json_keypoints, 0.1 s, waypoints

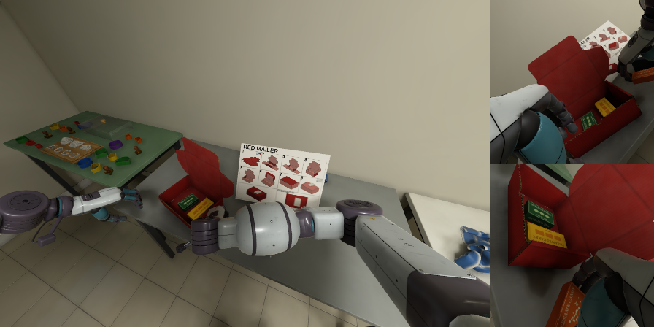R 482 87 854, 5 -27 -96, 99 17 1, 80, tips 22 5 153, 30 105 155, 6 105 155. L 496 438 965, 19 -16 -97, -74 63 -25, 42, tips 21 -27 153, 30 -90 155, 6 -89 154. Base. Head 0 42. Camera 156 0 1517, 74 0 -67, 0 -100 0
{"right": {"points": [475.4, 118.7, 969.9, 432.7, 78.1, 854.0, 531.3, 95.2, 854.9], "thumb": [21.6, 4.7, 153.4], "index": [29.6, 104.9, 154.7], "middle": [5.8, 105.5, 154.7]}, "left": {"points": [472.9, 457.6, 1081.5, 473.2, 457.6, 957.5, 519.3, 418.5, 973.3], "thumb": [21.4, -26.8, 152.8], "index": [29.9, -89.8, 154.7], "middle": [5.6, -89.4, 154.1]}, "base": [0.0, 0.0, 0.000], "head": [-0.002, 0.735]}

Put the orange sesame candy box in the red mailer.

{"right": {"points": [476.7, 125.4, 1003.6, 440.3, 85.6, 888.0, 525.4, 100.3, 888.4], "thumb": [22.0, 18.4, 153.5], "index": [29.5, 96.4, 154.6], "middle": [5.9, 100.3, 153.9]}, "left": {"points": [472.9, 457.5, 1081.4, 472.9, 457.5, 957.4, 519.0, 418.4, 973.1], "thumb": [21.5, -26.6, 152.8], "index": [29.8, -89.2, 154.6], "middle": [5.5, -89.2, 154.3]}, "base": [0.0, -0.1, 0.000], "head": [-0.006, 0.735]}
